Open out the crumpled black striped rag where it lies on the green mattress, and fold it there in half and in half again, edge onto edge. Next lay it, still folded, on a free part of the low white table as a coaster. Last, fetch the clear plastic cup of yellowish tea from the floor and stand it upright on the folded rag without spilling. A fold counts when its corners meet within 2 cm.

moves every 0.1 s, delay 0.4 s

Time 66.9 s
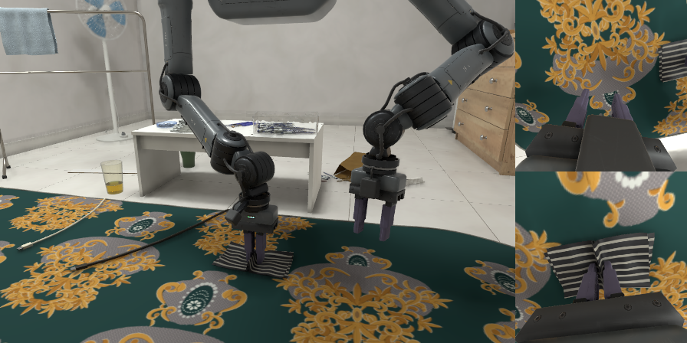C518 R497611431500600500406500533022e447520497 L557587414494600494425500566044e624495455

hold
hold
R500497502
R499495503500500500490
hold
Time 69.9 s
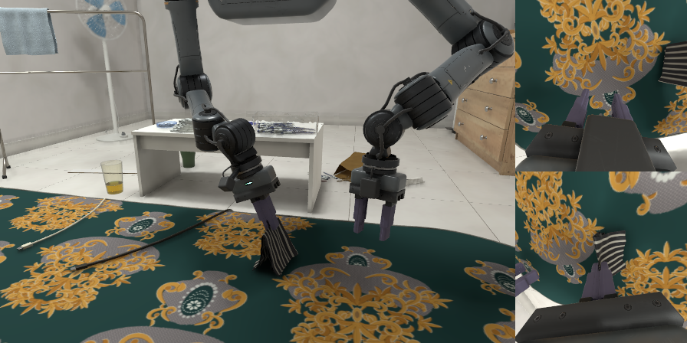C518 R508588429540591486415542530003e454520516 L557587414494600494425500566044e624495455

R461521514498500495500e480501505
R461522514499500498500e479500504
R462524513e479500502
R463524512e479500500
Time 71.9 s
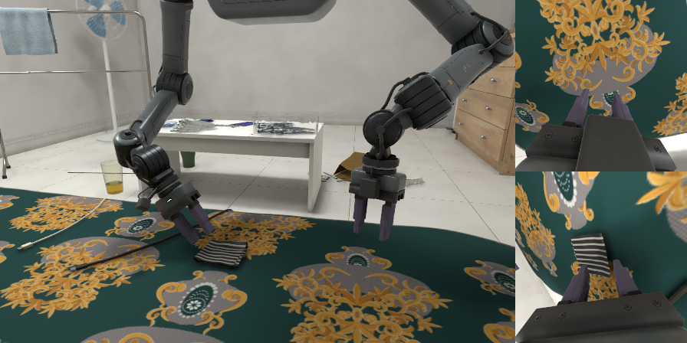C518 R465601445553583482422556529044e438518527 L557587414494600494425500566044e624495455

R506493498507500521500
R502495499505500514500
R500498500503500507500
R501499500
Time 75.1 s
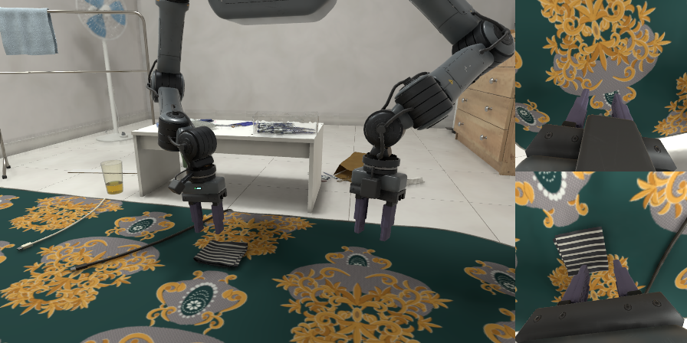C518 R469599446508600497406508533044e432518525 L557587414495600494425500566044e624495455

R499519499
R499517500
R500513500499500499500
R501507500
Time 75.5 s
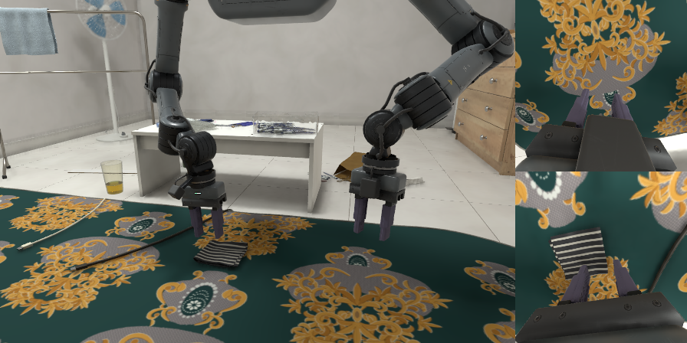C518 R469603446508600497406508534044e431518523 L557587414495600494425500566044e624495455

R500502500500500500500
hold
hold
hold
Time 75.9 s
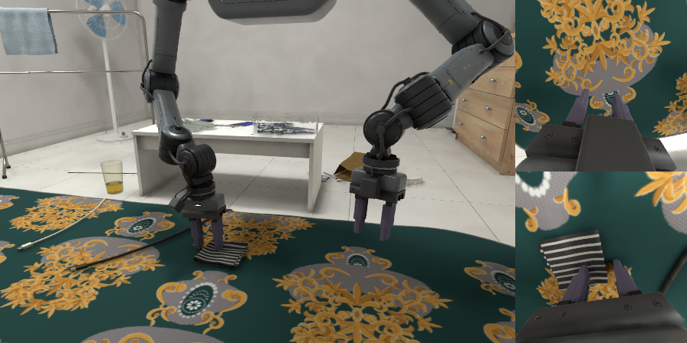C518 R469610446508600497406509534044e429518520 L557587414495600494425500566044e624495455

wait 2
R500501500
R500502500
R500503500
R502502499500500500489
R504502498
R507502497500500499479
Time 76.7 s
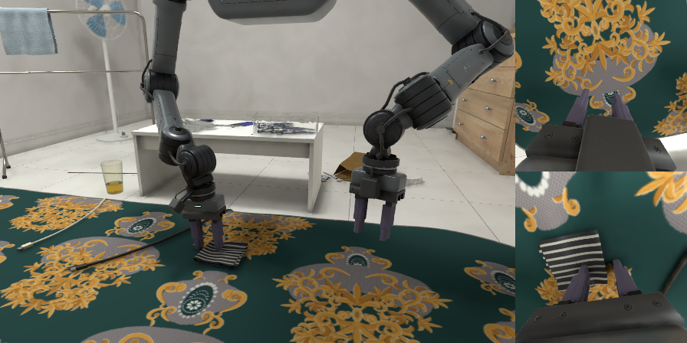C518 R469610446508600497406509534044e429518519 L557587414494600494425500566044e624495455

R509502497
R512501496499500499468
R512501496
R510501497500500499490
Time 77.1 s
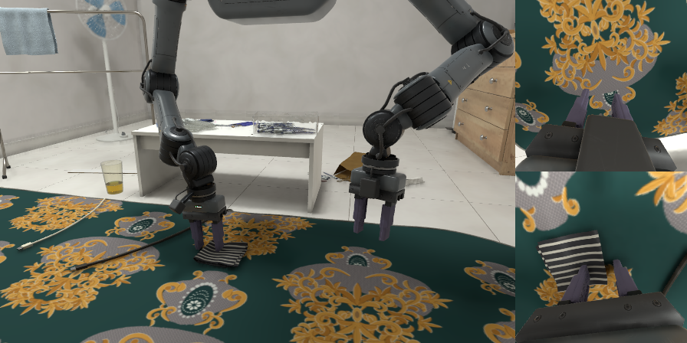C518 R469611446508600497406508534045e429518519 L557587414494600494425500566044e624495455

R507501499500499499493
R504501499
R502501500500500500500
R502502500
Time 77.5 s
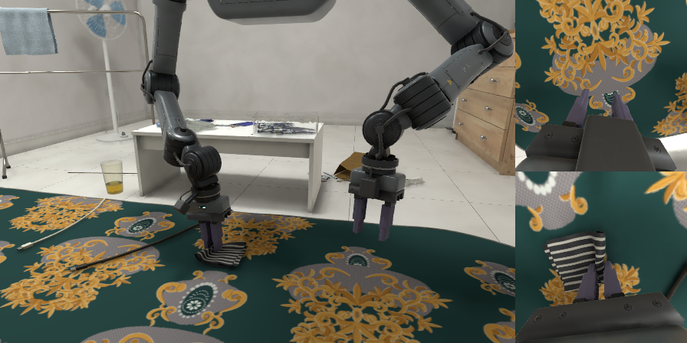C518 R472611445508600497407508535014e430518517 L557587414495600494425500566044e624495455

hold
hold
hold
R504489499
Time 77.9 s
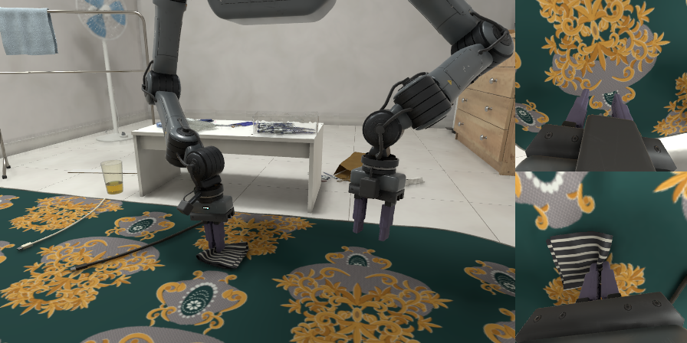C518 R474611444508600497406509534009e431518516 L557587414494600494425500566044e624495455

R507476498
R510467495
R511463491500499499500
R512464480499498497500
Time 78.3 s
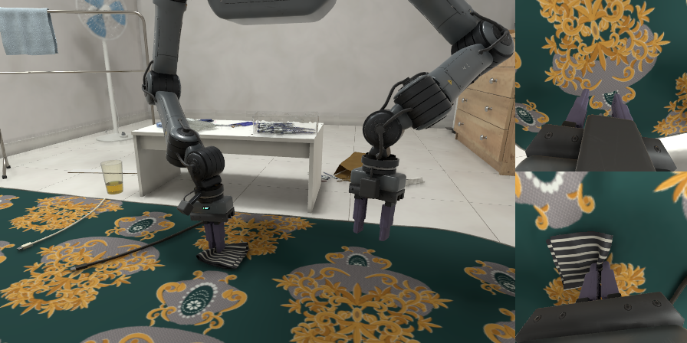C518 R474610444508600497406509534009e431518516 L557587414494600494425500566044e624495455

R513469470499498495500
R513475461498497493500e543504481
R512480458498496493500
R510485466498497494500
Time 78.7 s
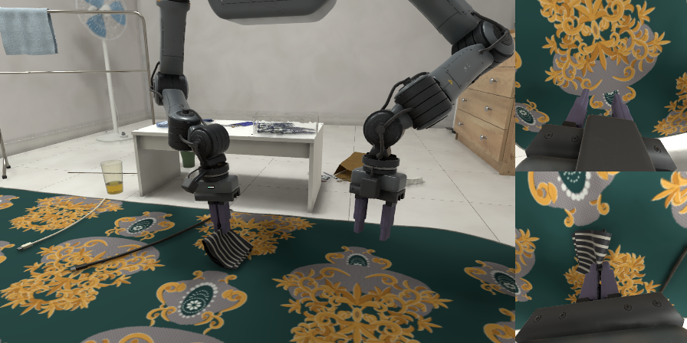C518 R479595441510599496406511533009e436519519 L557587414494600494425500566044e624495455

R507490476499498496500
R502496489499499498500
hold
R499500502
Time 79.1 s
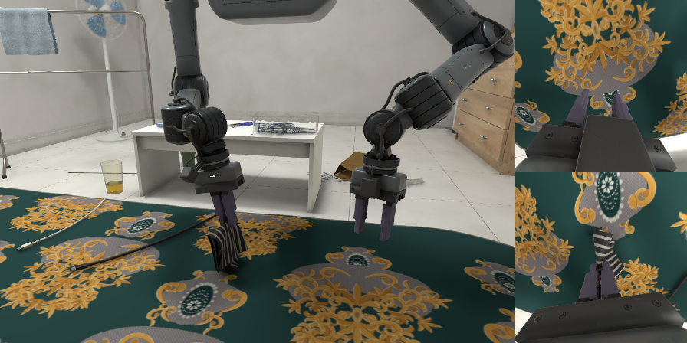C518 R484585424520598494406521528009e453521512 L557587414495600494425500566044e624495455

R500500501
hold
hold
hold
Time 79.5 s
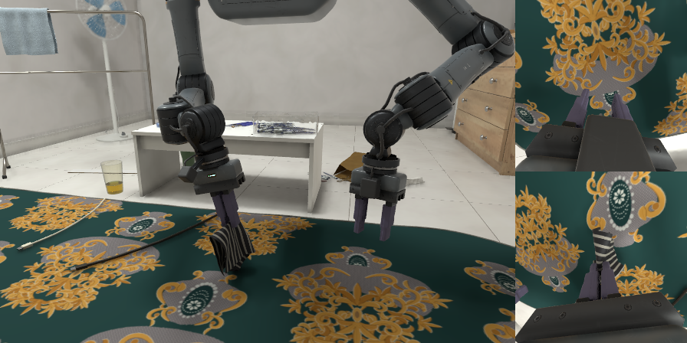C518 R485583420523597493407524526009e457520506 L557587414494600494425500566044e624495455

hold
hold
hold
hold
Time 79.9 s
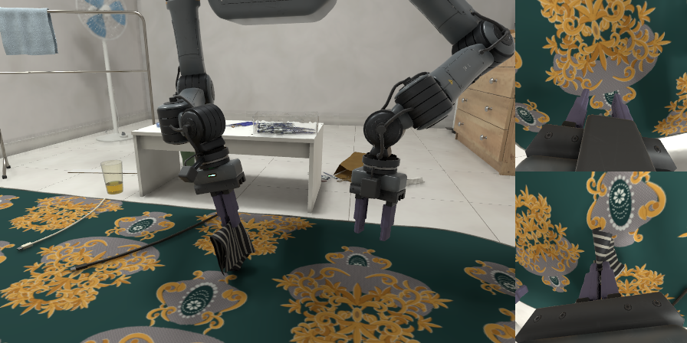C518 R485583420523597493407524527009e457520506 L557587414495600494425500566044e624495455

hold
hold
Re496500495
R500500500e489500490
Re483500486
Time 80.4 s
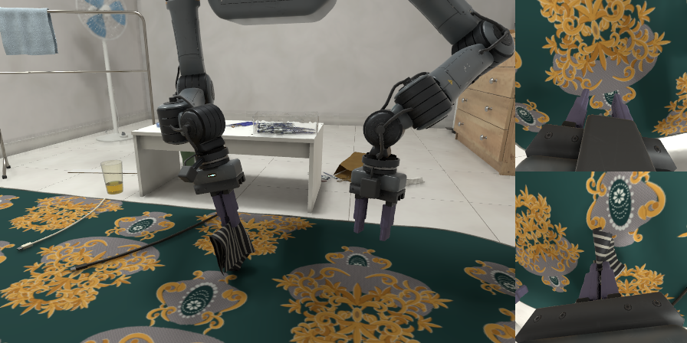C518 R485583420523597493407524527009e457520506 L557587414495600494425500566044e624495455

Re479499485
Re470499480
Re471497481
Re473496482
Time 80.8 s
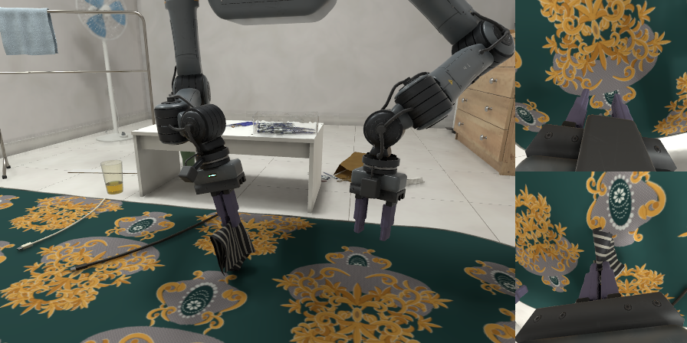C518 R485583420523597493407524526009e454520505 L557587414494600494425500566044e624495455

Re471494481
Re470492480
Re470490479
Re471488479
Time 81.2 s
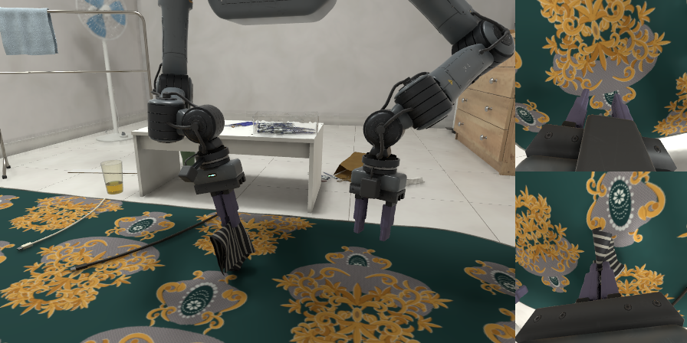C518 R485583420523597493407524527009e443520498 L557587414494600494425500566044e624495455

Re473486478
Re475485477
Re476484477
Re478482476
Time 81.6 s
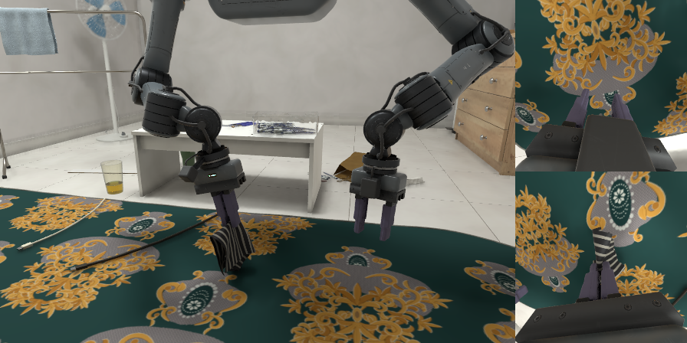C518 R485583420523597493407524527009e430517490 L557587414495600494425500566044e624495455

Re480481476
Re483480475
Re485478475
Re487477475
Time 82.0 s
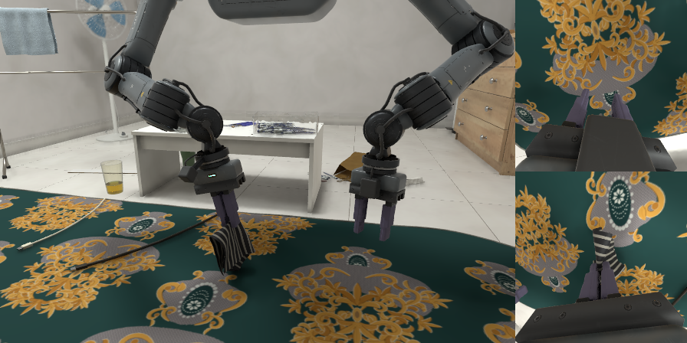C518 R485583420523597493407524527009e419510480 L557587414494600494425500566044e624495455

Re490477475
Re492476475
Re494475475
R500499500502501499500e497477477
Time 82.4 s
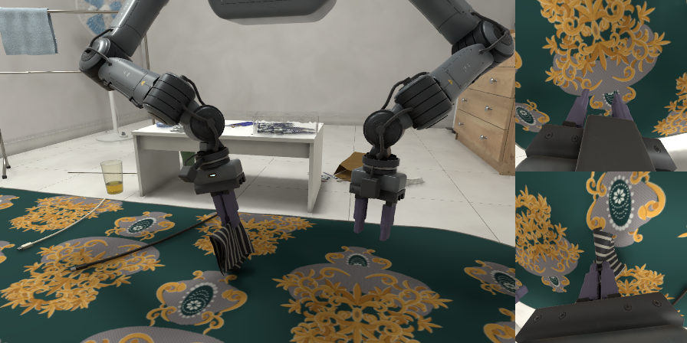C518 R485583420523597493407524527009e411501469 L557587414495600494425500566044e624495455

R498496499505505499500e500486485
R497494498508510498500e501494494
R497492498512514497500
R496490498514516497500
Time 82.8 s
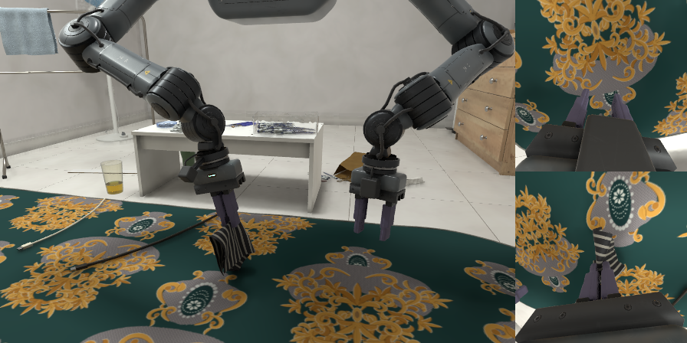C518 R485583420523597493407524527009e407491459 L557587414495600494425500566044e624495455

R496489497515517497500
R496489497515518496500
R497488497515518496500
R496489498515518496500
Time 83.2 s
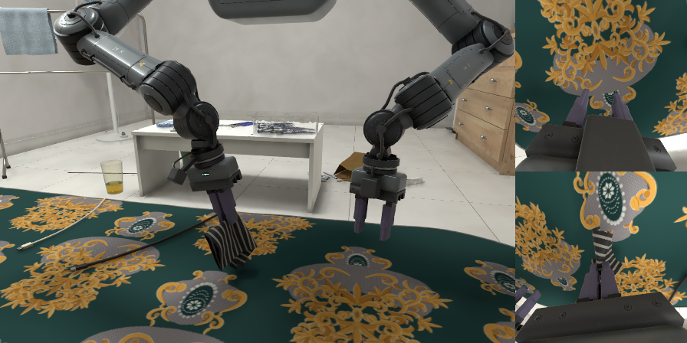C518 R484580419526596503414522546009e407487454 L557587414495600494425500566044e624495455

R496490497514518495500
R496491497512518493500
R496492497509518490500
R495494498507519488500
